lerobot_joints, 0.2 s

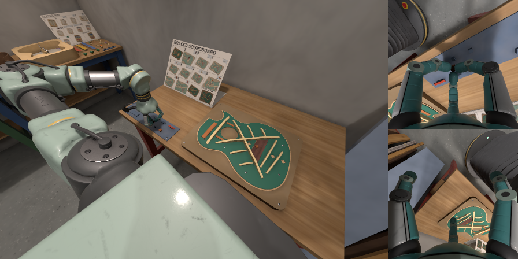R joints 122 66 -99 131 -108 119 95, 332 -299 220, 0 0 -100, -35 94 0, 142, tips 0 -82 147, 71 41 147, -71 41 147. L joints 71 105 -84 121 -119 92 88, 251 528 47, 0 -1 -100, -15 99 -1, 10, tips 0 12 133, 12 -6 134, -12 -6 134. Torso joints 360. Base. Head 45 50. Camera 78 55 531, 45 46 -77, 71 -71 0
{"right_j1.pos": 121.6, "right_j2.pos": 66.3, "right_j3.pos": -98.7, "right_j4.pos": 131.5, "right_j5.pos": -107.5, "right_j6.pos": 119.1, "right_j7.pos": 94.9, "right_grip.pos": 100, "right_thumb_x.pos": 0.0, "right_thumb_y.pos": -81.8, "right_thumb_z.pos": 146.7, "right_index_x.pos": 70.7, "right_index_y.pos": 40.8, "right_index_z.pos": 146.7, "right_middle_x.pos": -70.8, "right_middle_y.pos": 40.8, "right_middle_z.pos": 146.7, "left_j1.pos": 71.1, "left_j2.pos": 104.7, "left_j3.pos": -84.0, "left_j4.pos": 121.0, "left_j5.pos": -119.3, "left_j6.pos": 91.9, "left_j7.pos": 87.9, "left_grip.pos": 7, "left_thumb_x.pos": 0.0, "left_thumb_y.pos": 12.1, "left_thumb_z.pos": 132.6, "left_index_x.pos": 12.1, "left_index_y.pos": -6.4, "left_index_z.pos": 133.9, "left_middle_x.pos": -11.8, "left_middle_y.pos": -6.3, "left_middle_z.pos": 133.8, "t1.pos": 360.4, "forward.pos": 0.0, "left.pos": 0.0, "turn_left.pos": 0.0, "pan.pos": 45.0, "tilt.pos": 49.9}

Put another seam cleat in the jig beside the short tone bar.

{"right_j1.pos": 121.6, "right_j2.pos": 66.3, "right_j3.pos": -98.6, "right_j4.pos": 131.5, "right_j5.pos": -107.5, "right_j6.pos": 119.1, "right_j7.pos": 94.9, "right_grip.pos": 100, "right_thumb_x.pos": 0.0, "right_thumb_y.pos": -81.8, "right_thumb_z.pos": 146.7, "right_index_x.pos": 70.7, "right_index_y.pos": 40.7, "right_index_z.pos": 146.8, "right_middle_x.pos": -70.7, "right_middle_y.pos": 40.7, "right_middle_z.pos": 146.8, "left_j1.pos": 71.3, "left_j2.pos": 104.5, "left_j3.pos": -82.5, "left_j4.pos": 121.5, "left_j5.pos": -119.5, "left_j6.pos": 93.8, "left_j7.pos": 87.8, "left_grip.pos": 0, "left_thumb_x.pos": 0.0, "left_thumb_y.pos": 9.8, "left_thumb_z.pos": 131.3, "left_index_x.pos": 6.0, "left_index_y.pos": -3.7, "left_index_z.pos": 130.3, "left_middle_x.pos": -5.8, "left_middle_y.pos": -3.6, "left_middle_z.pos": 130.2, "t1.pos": 360.4, "forward.pos": 0.0, "left.pos": -0.2, "turn_left.pos": 0.0, "pan.pos": 45.0, "tilt.pos": 49.9}
